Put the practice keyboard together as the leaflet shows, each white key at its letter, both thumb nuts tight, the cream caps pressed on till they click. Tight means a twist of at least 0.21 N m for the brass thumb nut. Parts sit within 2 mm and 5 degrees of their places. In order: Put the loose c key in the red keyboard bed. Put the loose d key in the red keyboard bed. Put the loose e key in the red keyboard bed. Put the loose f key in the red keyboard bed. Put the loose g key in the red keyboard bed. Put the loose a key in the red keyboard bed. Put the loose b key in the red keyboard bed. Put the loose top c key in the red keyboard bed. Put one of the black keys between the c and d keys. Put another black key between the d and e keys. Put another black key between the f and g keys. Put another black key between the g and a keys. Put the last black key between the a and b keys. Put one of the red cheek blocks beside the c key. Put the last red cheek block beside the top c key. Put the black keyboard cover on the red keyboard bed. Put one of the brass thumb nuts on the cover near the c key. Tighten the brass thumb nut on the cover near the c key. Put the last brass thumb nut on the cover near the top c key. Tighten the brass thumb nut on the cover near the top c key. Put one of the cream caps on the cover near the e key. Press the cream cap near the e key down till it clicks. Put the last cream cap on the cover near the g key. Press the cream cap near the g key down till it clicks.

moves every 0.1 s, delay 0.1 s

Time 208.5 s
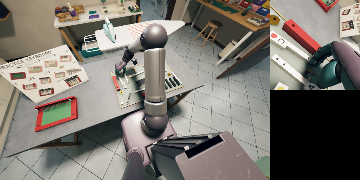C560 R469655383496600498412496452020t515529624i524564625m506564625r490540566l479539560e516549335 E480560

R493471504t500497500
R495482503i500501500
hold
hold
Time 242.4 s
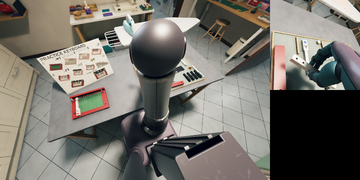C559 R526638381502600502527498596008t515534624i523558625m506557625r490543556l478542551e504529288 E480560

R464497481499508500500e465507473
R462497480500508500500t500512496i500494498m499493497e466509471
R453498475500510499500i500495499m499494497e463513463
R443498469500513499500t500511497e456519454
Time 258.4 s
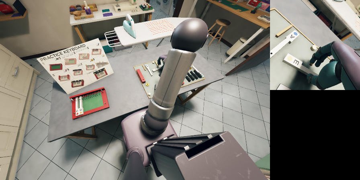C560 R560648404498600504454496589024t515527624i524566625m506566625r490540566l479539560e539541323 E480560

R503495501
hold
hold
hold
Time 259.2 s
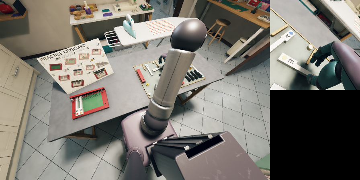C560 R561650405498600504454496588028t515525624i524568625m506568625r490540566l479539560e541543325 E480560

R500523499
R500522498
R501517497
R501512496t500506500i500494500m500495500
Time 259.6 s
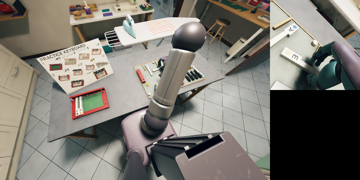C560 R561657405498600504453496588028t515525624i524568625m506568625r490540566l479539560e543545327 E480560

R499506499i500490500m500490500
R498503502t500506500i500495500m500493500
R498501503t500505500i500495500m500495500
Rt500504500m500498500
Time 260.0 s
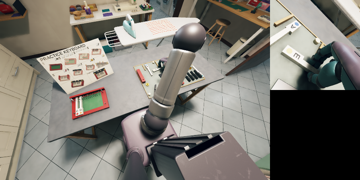C560 R561660405498600504453496588014t515531625i524561625m506560625r490540566l479539560e544546328 E480560

Rt500502499
Rt501510497i499495498m500495498r500500498l500500498
Rt502517494i498492497m500492496r500500497
Rl500500497
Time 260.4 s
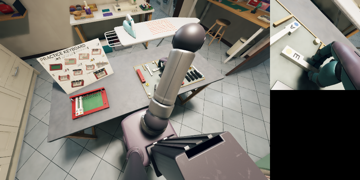C560 R561660405498600504453496588009t515534624i524558625m506558625r490540565l479539559e544547329 E480560

Rr500500497
R500497499t501514495r500500497l501500497
R500487499r500500497
R500475499t501513496r500500497l501501498
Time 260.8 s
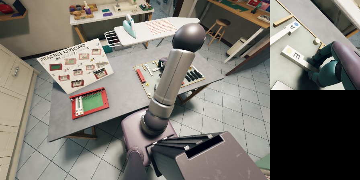C560 R561659405498600504453496588008t515535624i523558625m506558625r490540561l479539555e544547329 E480560

R500466499m500494498r500500497l500500498
R499464499l500500498
R500473499r500501498l500500498
hold
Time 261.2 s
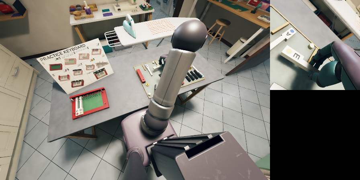C560 R561648405498600504453496588009t515535624i523558625m507558625r490540558l479540553e541542324 E480560

Rt501512496i499494498r500501499l500501499
Rr499501499
Rt501511496l500501499
Rt501511497r499501499l500501499
R493498495500498500500r500501499
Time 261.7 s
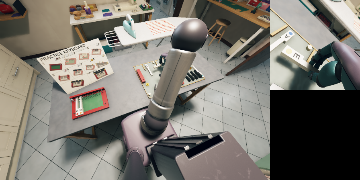C560 R561647405498600504453496588009t515534624i523558625m507558625r490542557l478541551e540542323 E480560

R481496489500495500500
R463492478500490500500
R445488468500485500500i500495499m499495498r500501500
R432486460499482500500t500510497e475478468
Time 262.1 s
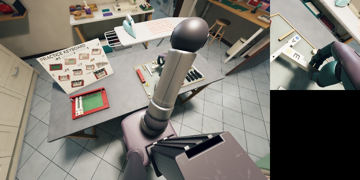C560 R554646401498600504448496585009t515534624i523558625m507558625r490542556l478541551e539540321 E480560

R425485456499480500500
R423486454499480500500t500509497i499496498m500496498
R423488454499479500500t500508497
R423489454499479500500t500507498i499497499
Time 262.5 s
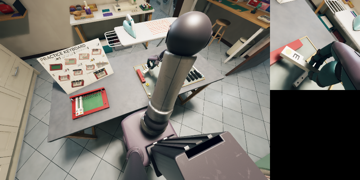C560 R526641386498600503428497570009t515534624i524558625m506558625r490543556l478541551e529531306 E480560

R423491454499479500500t501508498
R423492454499480501500t501512497i499495499m499494498
R423494454498480501500i499494498
R423495454498479501500
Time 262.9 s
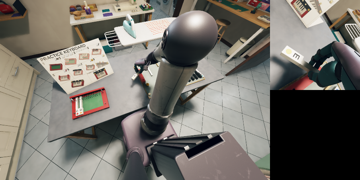C560 R504639374498600501416497553009t515534624i524558626m506558625r490543556l478541551e525529298 E480560

R423497454499479500500t501510497
R424498454499479501500t500509498i500496499m500495498
R424498454499480501500t500508498m500496498
R423499454499480501500t500507498i500497499
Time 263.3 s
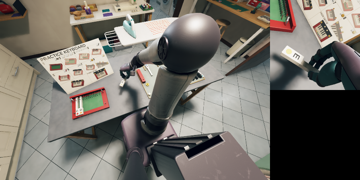C559 R475638358497600499404498529009t515534625i524558626m506558625r490543556l478541551e521527291 E480560

R423499454499479501500t500506498m500497499r500500501l500500501
R423499454499479501500t500505498i499498499m500498499r500499502l501500502
R423499455499479502500t500504498r500499502l501499502
R423498455499480502500t500505499r500499502l501499502
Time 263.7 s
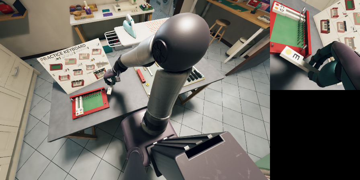C559 R452638345497600497400498509010t515533624i524558625m506558625r490542558l478541552e519527293 E480560

R423498454499480502500t501508498i499497499m500496498
R423498454500480502500t501513497i499495499m500494498r500500499l500501500
R423499454500480502500i499495498r500501498l500501499e463513522
R427501457500480502500t501511497l500501498e459516521
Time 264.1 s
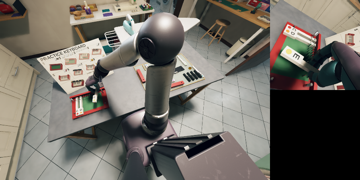C559 R423637329497600496402496483009t515534624i524558626m506558625r490542558l478541553e508531302 E480560

R434506461499482502500t501509497m500495497r500501498
R450513470499486502500t500507498i500496499m500496498
R470523481t500506498i500497499
R487523491t500507498
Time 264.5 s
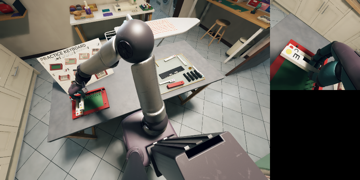C559 R405640319497600495406495467009t515534624i524558625m507558625r490543556l478542551e498535307 E480560

R497516497r500500501
Rl500500501
hold
Rt501508497r499500500
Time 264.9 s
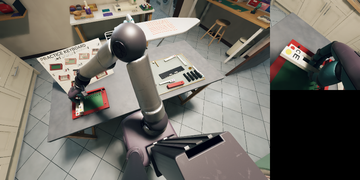C559 R403645317496600495406494465009t515534624i524558625m507558625r490543557l478542552e494539312 E480560

Rl500500499
Rr500500499
Rt501511497i499495499m499495498
R502500500t501513496i499494498m499493497
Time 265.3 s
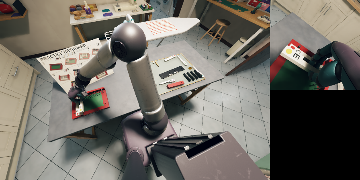C559 R403645317496600495406494465009t515534624i524558625m506558625r490543557l478542551e494539312 E480560

Rt501514496
Rt501513496
R502499500t501512496m500494497
hold
hold
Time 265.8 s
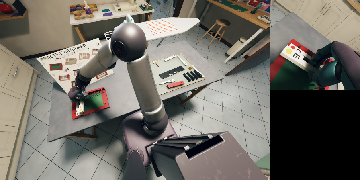C559 R403646317496600494406494466009t515534624i524558625m506557625r490543556l478542551e494539312 E480560

R502502501500499499500t500511497
R503506502499498499500
R503508503
R503508503498499499500i499495499m499495498
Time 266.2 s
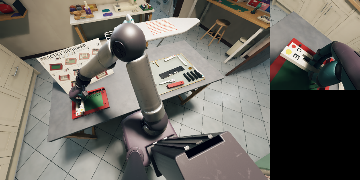C559 R404647318497600494407495464009t515534624i524558625m506557625r490543556l478542551e494539313 E480560

R502506502i499496499
R502505500t501511497
R502503500t501510497m500495498
R501502499
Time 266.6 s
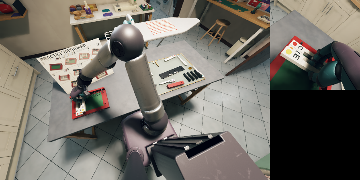C560 R404649318498600492407495464009t515534624i524558625m506557625r490543556l478542551e493541315 E480560

R501501500t501509497m500496498
Rt501508498i499496499
R501500500
Rt500509498
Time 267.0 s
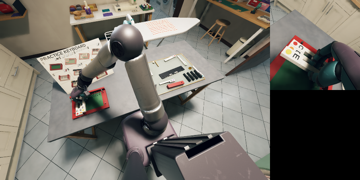C559 R404650319498600492407495464009t515534624i524558626m506558625r490543556l478542551e492541315 E480560

hold
Rt500508498
R501501500500499500500t500507498i499497499m500497499
R501503500499498498500t500506498l501500501
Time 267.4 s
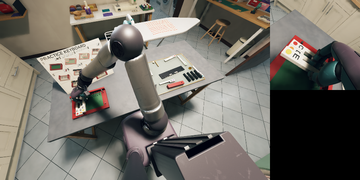C559 R404650319498600492407495464009t515534625i524558626m506558625r490543556l478542551e492541315 E480560

R501505500i500497499r500500501
R501507500499499498500t500505499m500497499r500499502l501499502
R501507499500501499500
R500506499t500507498
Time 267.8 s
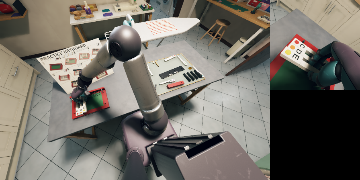C559 R404652319500600491407497462010t515533625i524558626m506558625r490542558l479541553e491542316 E480560

R500504499501502500500t500506498
Ri499498499
R501500500500502500500t500503499i500499499m500499499
R502499500500503500500t500500501i500499500m500499500
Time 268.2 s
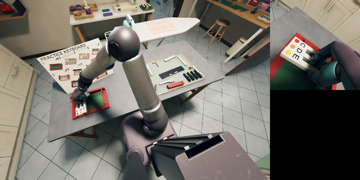C559 R404653319500600492407497464010t515533624i524559625m506558625r490542559l479541553e490543317 E480560

Rt500498500i500502500m500502500
R503499500t500496500i500504500m500504500
R502496500
R502491499t500499500i500503500r500500501l500500501
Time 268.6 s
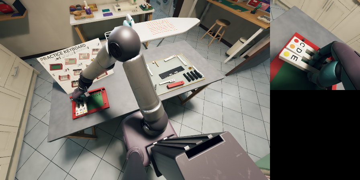C559 R404653319500600492406497466016t515530625i524561625m506561625r490542559l479541553e490542316 E480560

R501487499r500498503l500499503
R501485499r500498504l500499504
R502487502499500499500t500501500l500499504
R504492507497501498500r500500502
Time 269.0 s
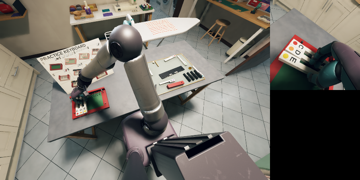C559 R404649319500600492406497466018t515530625i524563625m506562625r490540562l478539557e492541314 E480560

R506497512495501496500i499499500r500500502
R507501514493501495500r500500502l501500502
R506503512494500495500r500500502
R504507507r500500502
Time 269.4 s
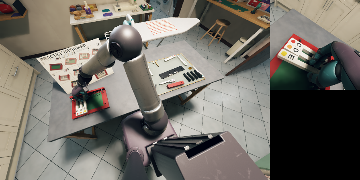C560 R406649322505599485405500467017t515531625i523562625m506562625r490540565l479539559e491542316 E480560

R502509503
R501510500
R501508500
hold
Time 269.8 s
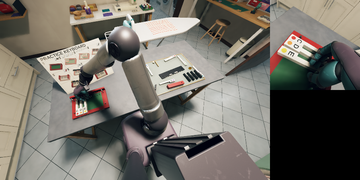C560 R407652323506598484406501467017t515531625i523562625m506562625r490540566l479539560e490543317 E480560

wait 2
Rm500501501
hold
R501497500
R501485500m500501500e503493491
R503471501e508487484
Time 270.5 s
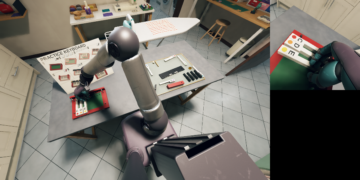C559 R407653323506599484406501467017t515531625i523562625m506562626r490540566l479539560e490544318 E480560

R513459507
R528458515501500501500t500495500i500505500m500505500
R548469528
R563483537502500502500
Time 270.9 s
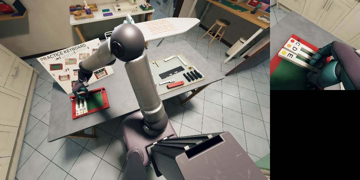C559 R410642325506599484406500467019t515530625i523563625m506564625r490540566l479539560e495539313 E480560

R573494544
R577499546502500502500
R578500546502500501500
R578500546502500501500e525496501
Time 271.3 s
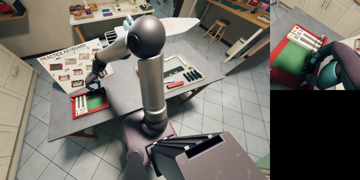C560 R435638340503599487405499468027t515526625i523567625m506568626r490540566l479539560e510534311 E480560

R578500547502500501500e521498503
R578500547502500501500
R578500547502500501500
R578500547502500501500
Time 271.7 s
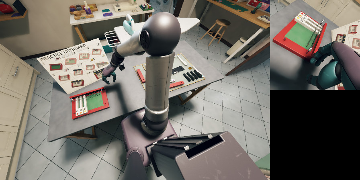C560 R460638356501599489405498468027t515526625i523567625m506568626r490540566l479539560e517534312 E480560

R579500547502500501500
R578500547502500501500
R578501546502500501500
R578500547503500502500
